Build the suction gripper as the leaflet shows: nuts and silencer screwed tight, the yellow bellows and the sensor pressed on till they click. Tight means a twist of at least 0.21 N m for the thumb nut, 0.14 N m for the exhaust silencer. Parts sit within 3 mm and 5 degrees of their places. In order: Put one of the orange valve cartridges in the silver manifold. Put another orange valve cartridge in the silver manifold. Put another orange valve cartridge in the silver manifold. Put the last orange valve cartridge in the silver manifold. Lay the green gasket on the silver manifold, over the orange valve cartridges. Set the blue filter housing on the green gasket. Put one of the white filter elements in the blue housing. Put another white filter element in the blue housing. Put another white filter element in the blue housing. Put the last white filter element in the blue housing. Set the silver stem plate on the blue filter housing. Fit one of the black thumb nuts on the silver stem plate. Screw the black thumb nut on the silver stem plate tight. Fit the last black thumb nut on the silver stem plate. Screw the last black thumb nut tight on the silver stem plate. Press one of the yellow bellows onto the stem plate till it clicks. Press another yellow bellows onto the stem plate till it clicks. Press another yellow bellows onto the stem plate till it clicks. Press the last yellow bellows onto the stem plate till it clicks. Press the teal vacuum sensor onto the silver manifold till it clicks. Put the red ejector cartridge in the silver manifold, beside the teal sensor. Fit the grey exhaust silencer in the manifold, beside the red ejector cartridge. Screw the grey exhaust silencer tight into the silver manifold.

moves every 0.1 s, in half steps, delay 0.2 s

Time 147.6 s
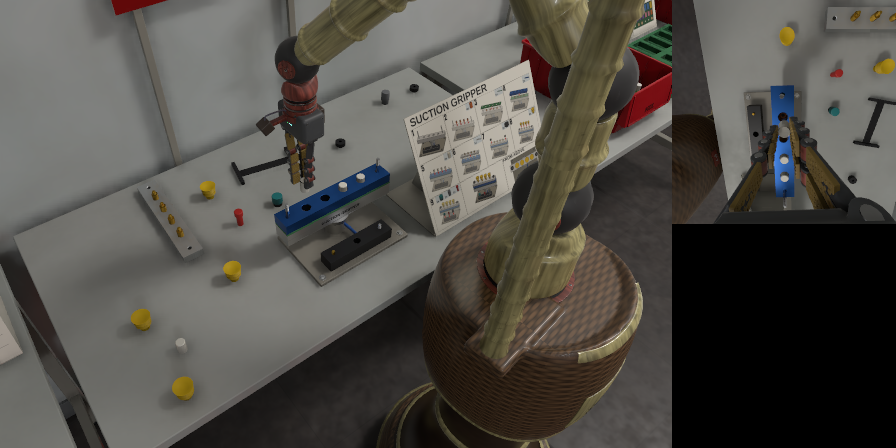C547 R481706481499600499441500581018e552569443

R529530518
R516516509
R509508502
R506502500
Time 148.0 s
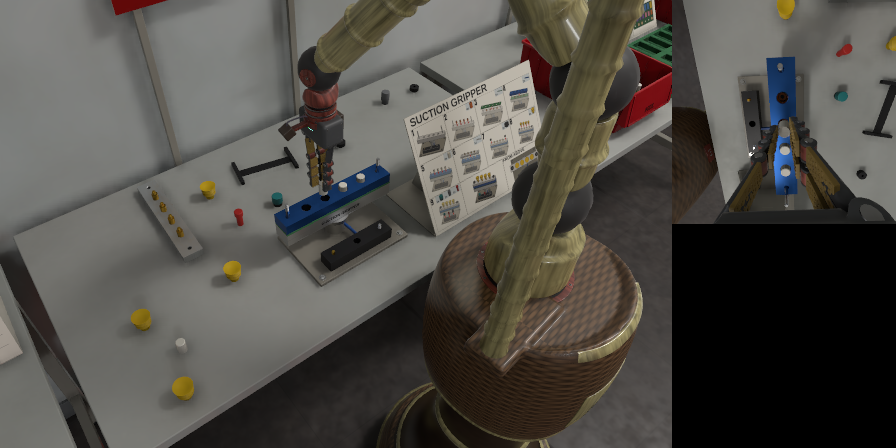C547 R487713486500600499441501581018e551570446

hold
hold
hold
hold
hold
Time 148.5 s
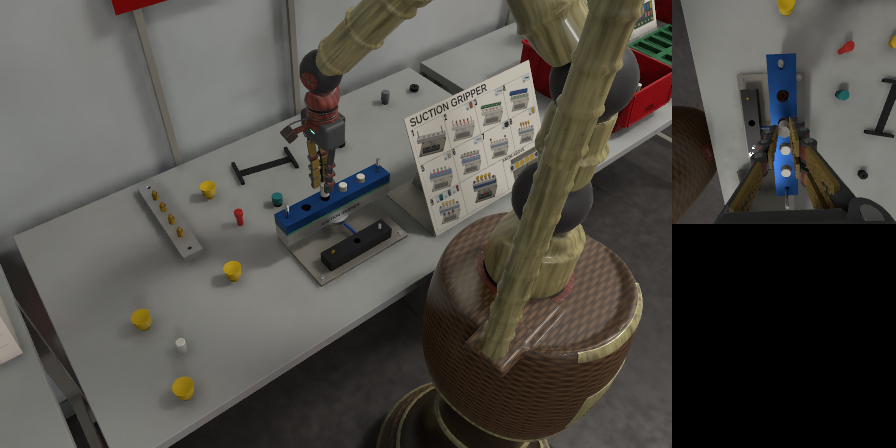C547 R488714486500600499441500581018e551570446

hold
R503498500
R503504500501500499500
R503508500
R503510500
R503508500501500501500
R503508500
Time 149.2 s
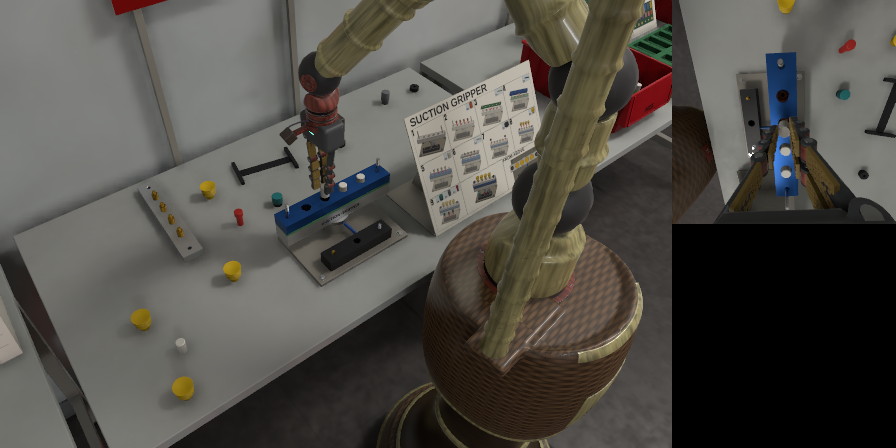C547 R488715486501600500442501581018e550571447

R503508500
R503508500
R503508500
R503508500
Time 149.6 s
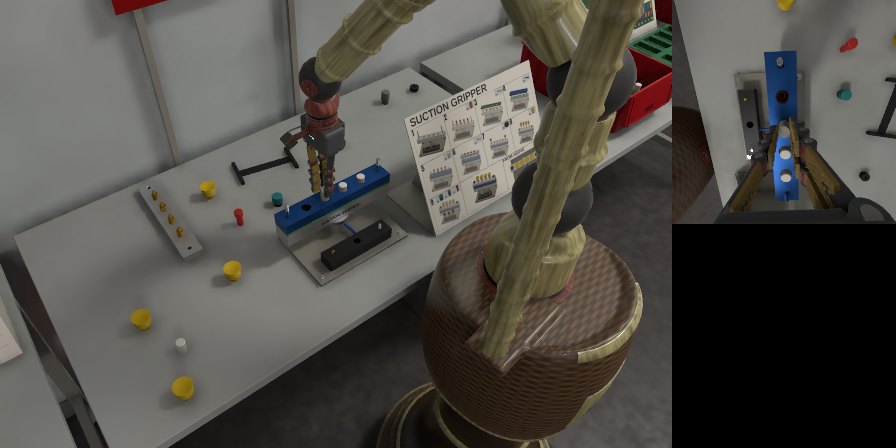C547 R488717486500600501442500581018e548572448

R503510500
R503510500
R503506500
hold
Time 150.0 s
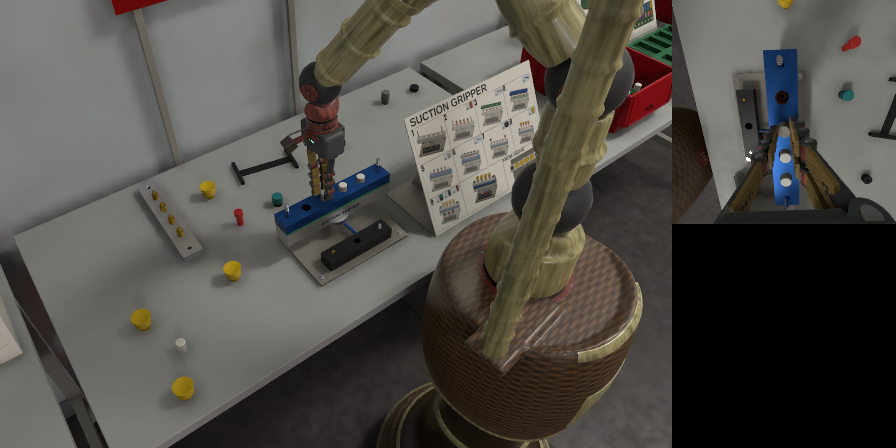C547 R488720486501600501442500581018e547573448

hold
R503498500500500500521
hold
hold
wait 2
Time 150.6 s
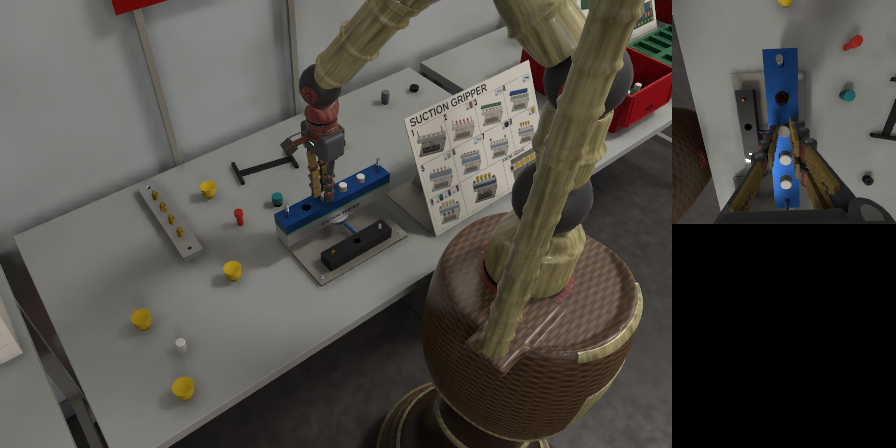C547 R488721486501600501442500581018e547573449

hold
hold
hold
hold
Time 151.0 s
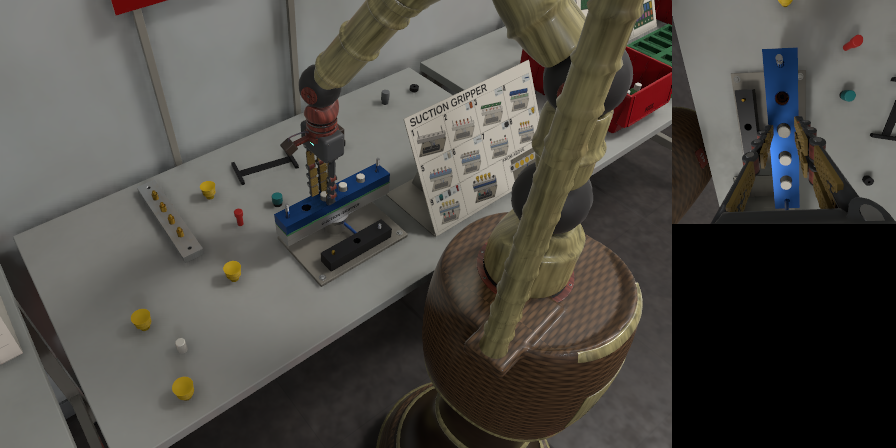C547 R488721486501600501442500581039e547573449

R503494500
R503486500
R500466497
R494446489500498500500
R476436470500496500500
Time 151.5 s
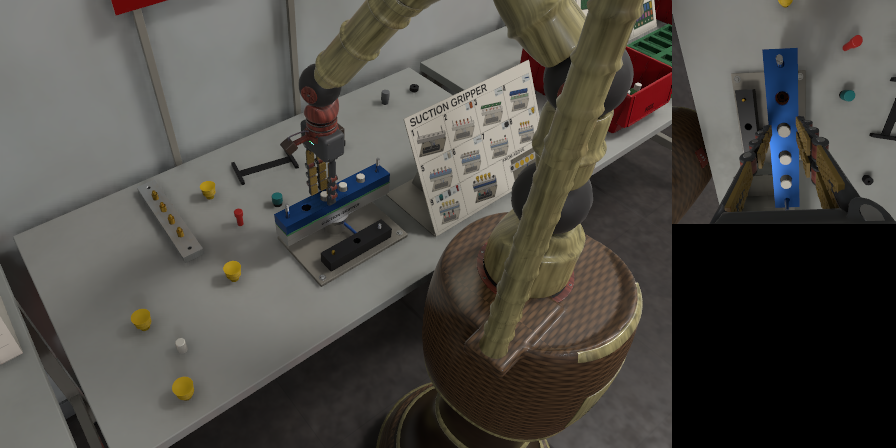C547 R488719486501600501442500581039e548572448

R456440450500494500500
R437454433500492500500
R427470423499492501500
R423486418497492500500
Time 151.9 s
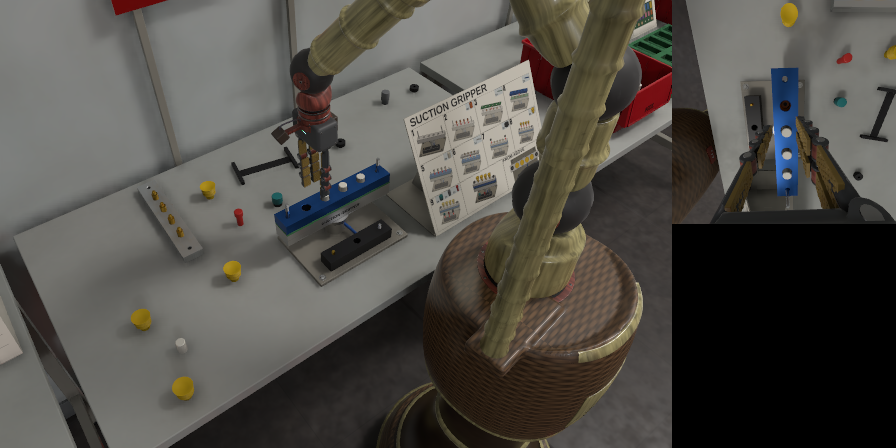C547 R481708478501600501439499579039e550569441

R425500416497490500500
R425512416499490501500
R425524419499490501500
R426534420497492503500
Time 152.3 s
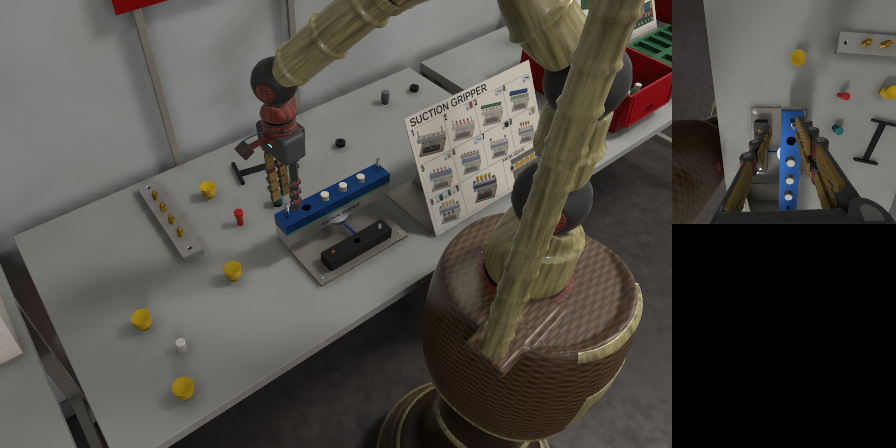C547 R465706462501600501434500575039e541571437

R428542422497492503500
R429544423497492503500
R429544423499490501500
R431544422499490501500
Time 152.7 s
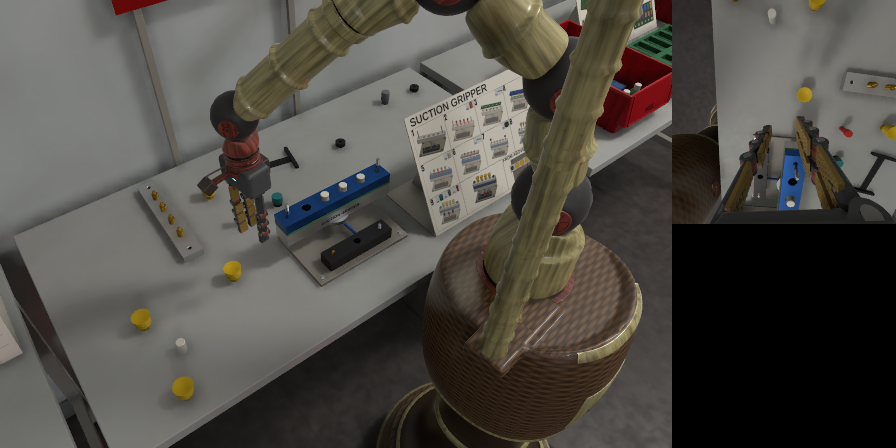C547 R449714445501600501429500571039e528578432

R431544422497492503500
R429544423497492503500
R431544424499492504500
R429544423500490503500
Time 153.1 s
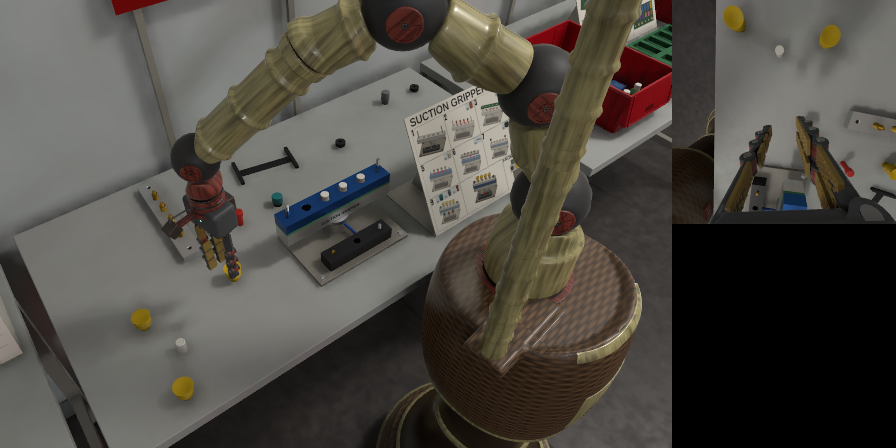C547 R435723429501600500425501566039e514588426

R431544424499490501500
R438544434499492501500
R450544447497494503500
R468536463
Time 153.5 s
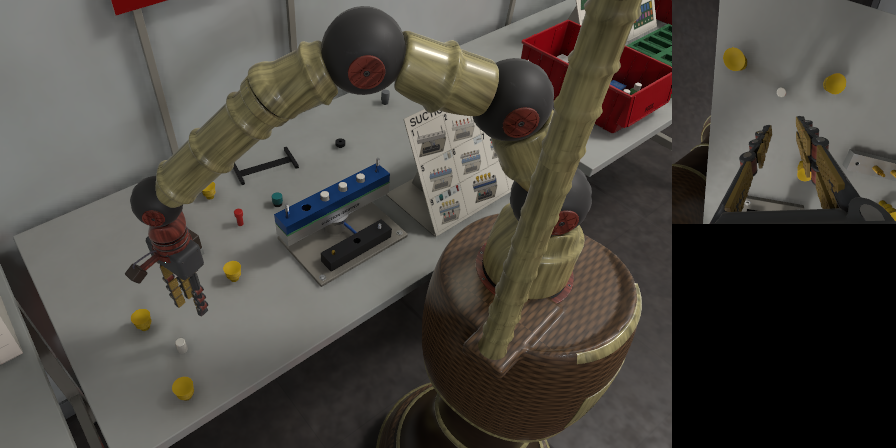C547 R420732413502600501421501561039e502601418

R485526481
R495514493
R500506497
hold
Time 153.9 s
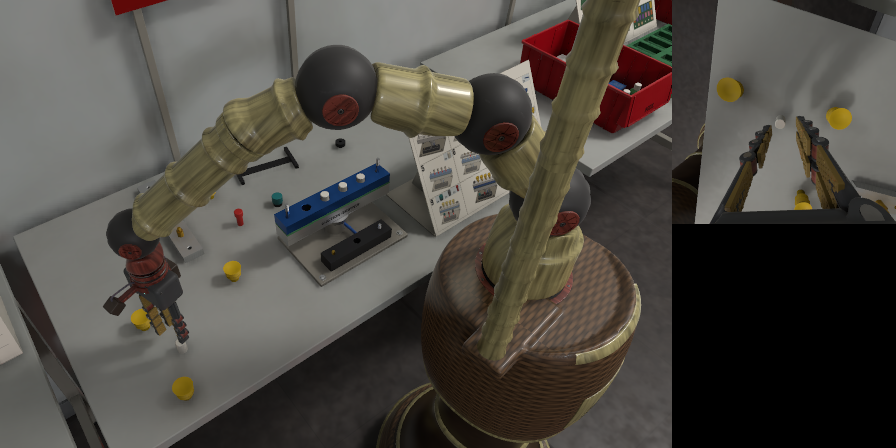C547 R413740407501600500420501559039e497607416

hold
hold
R504498501500500500491
R507502501
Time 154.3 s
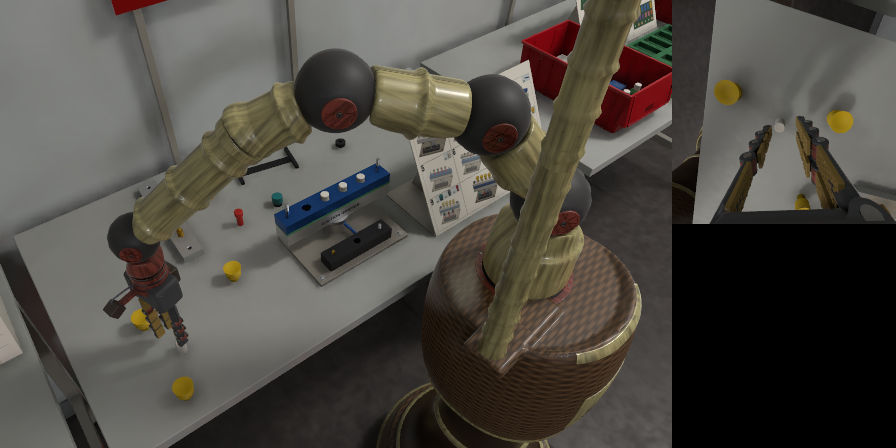C547 R413740406500600500420500559039e497607416

R511514497
R514524494
R512528495501498501500
R507522498
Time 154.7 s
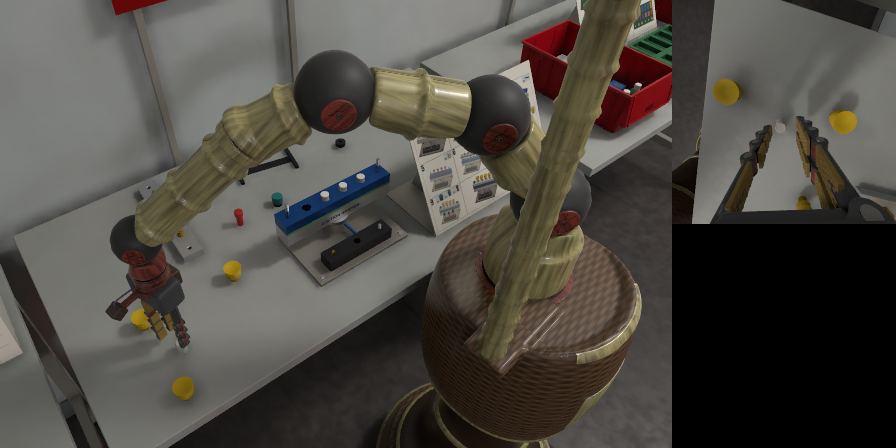C547 R415744406501600500420501559033e496608415

R503512500
hold
hold
hold
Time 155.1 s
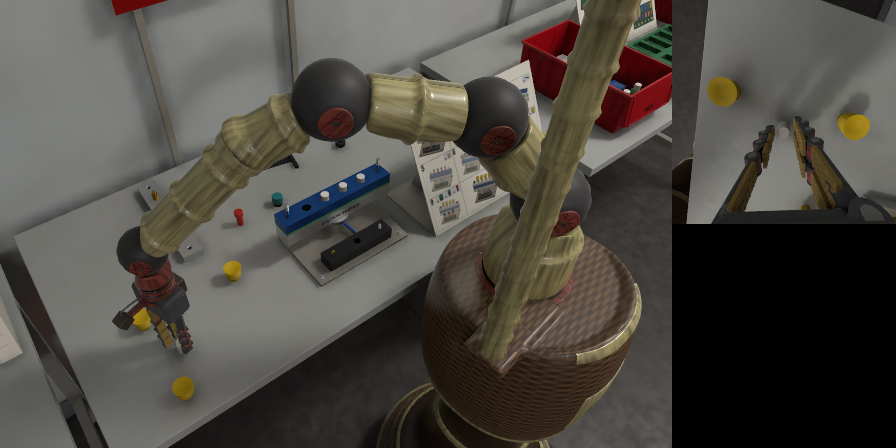C547 R415747406500600500419500559030e496610415

hold
hold
R503498500500500500484
hold
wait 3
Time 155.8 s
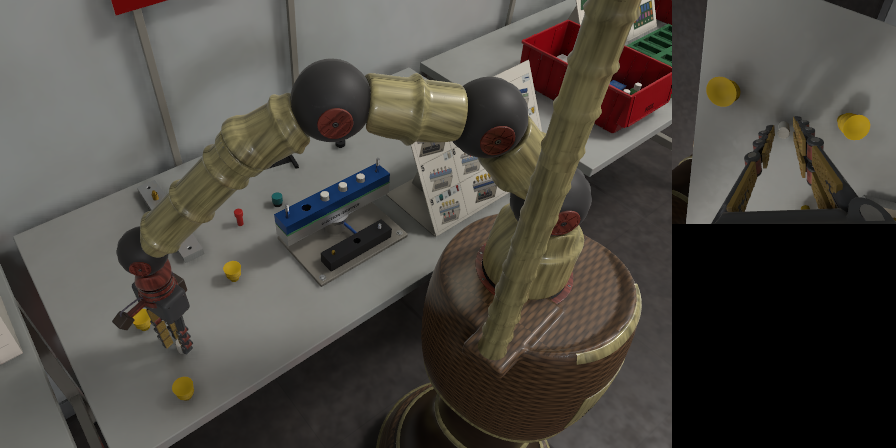C547 R415748406500600500419500559028e496610415

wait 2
R503496500500500500495
R503492500
R504490501
R506474503
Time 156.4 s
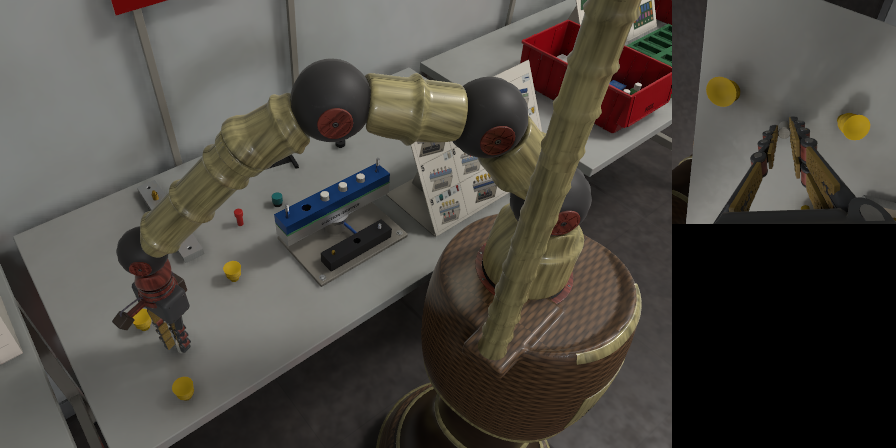C547 R415748406500600500419500559019e496610415

R510454507500502500500
R522434523499504501500
R542428546500506500500
R559432566500508500500
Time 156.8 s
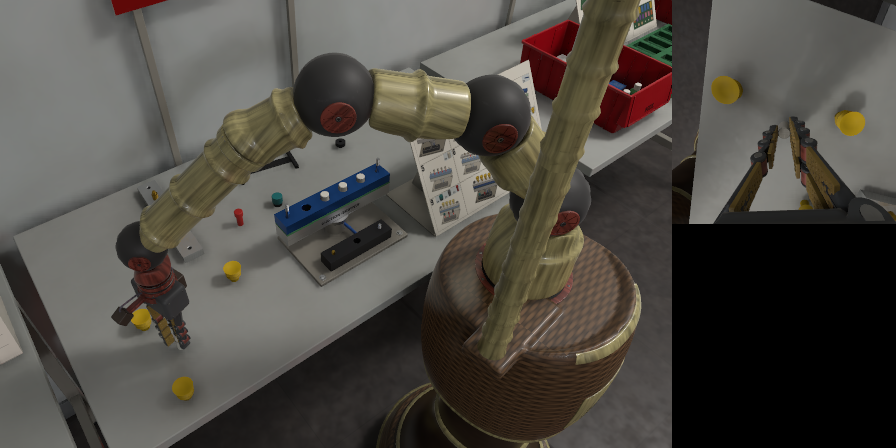C547 R416742407500600500420500559019e499604416

R569438576500510497500
R572444578500510497500
R569446578500510497500
R571446580501510499500
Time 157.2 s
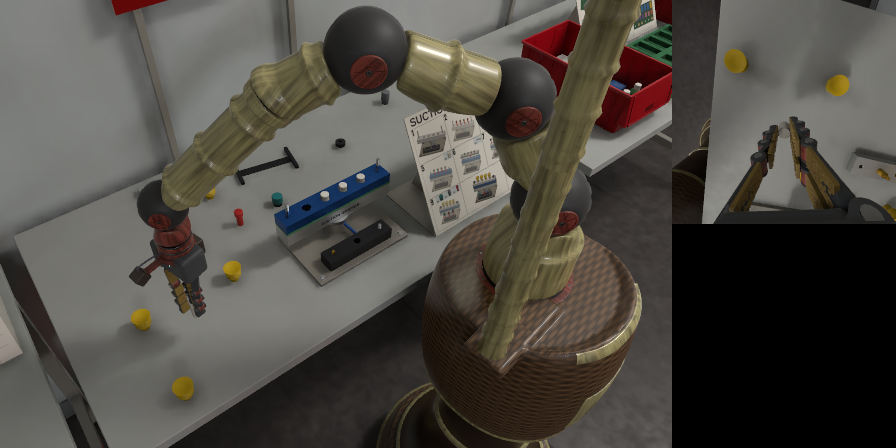C547 R428729420499600500423500564019e511591424

R572446581501510499500
R574444580501510499500
R572444578500510497500
R571444580500510497500
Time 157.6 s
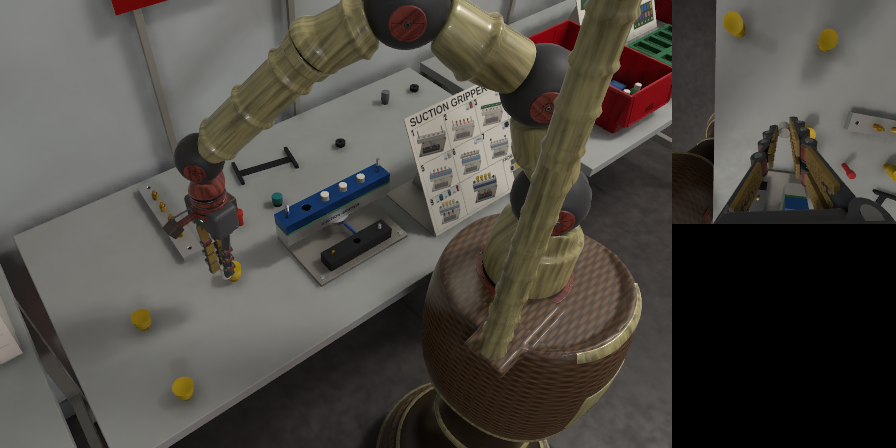C547 R442718437499600499428500569019e525580431

R571446580501510499500
R572446581503510497500
R574448582503510497500
R574464585501510499500
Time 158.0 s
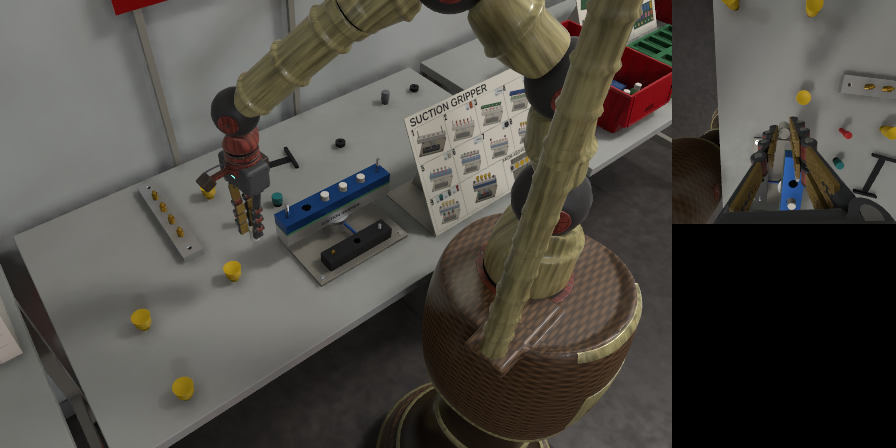C547 R456708453499600499433500574019e539572436

R577490585501510499500
R571518577500510497500
R556542564501508499500
R538552545501506499500
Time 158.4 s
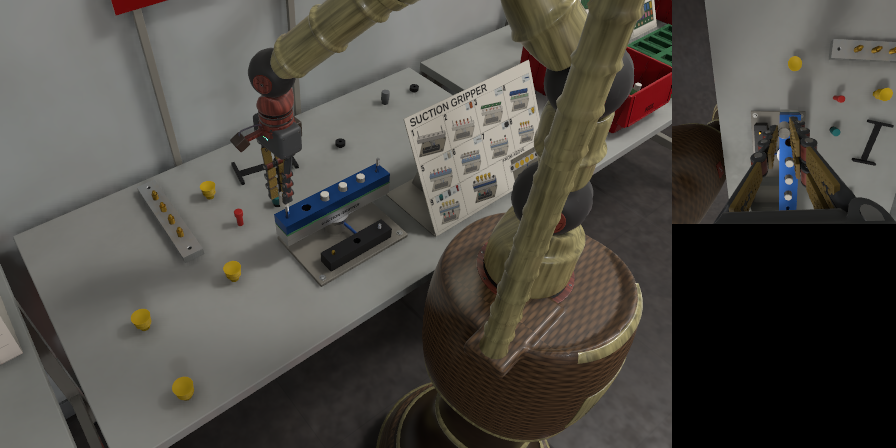C547 R471703470499600499438500579019e548569440

R524544524
R512526511
R507512504
R507504501
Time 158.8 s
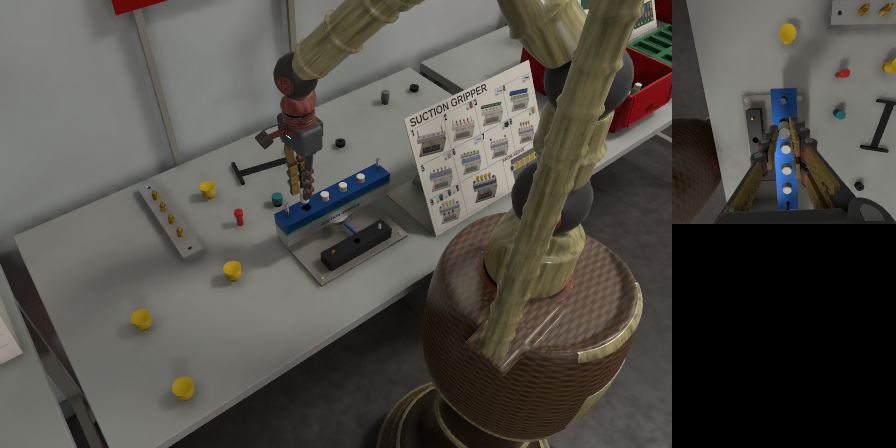C547 R477712478500600499441501581019e546572444

hold
hold
hold
hold
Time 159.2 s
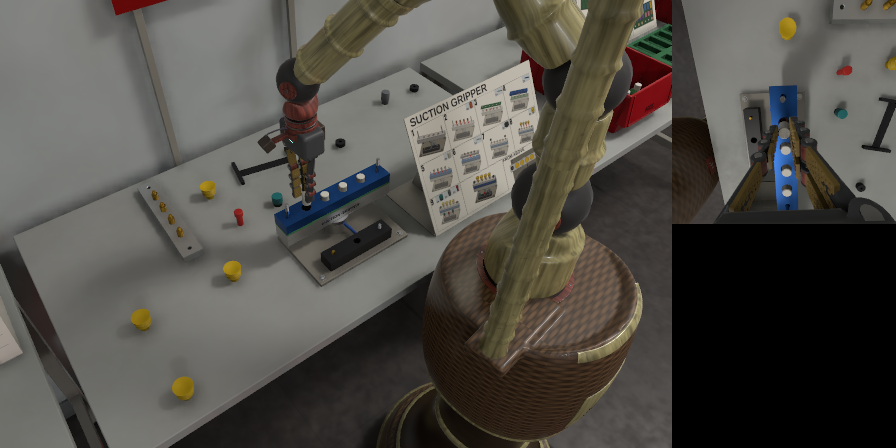C547 R477713478500600499441500581019e546572444

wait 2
R503498500
R501502499503500500500
R500506497
R500508497
R500506500
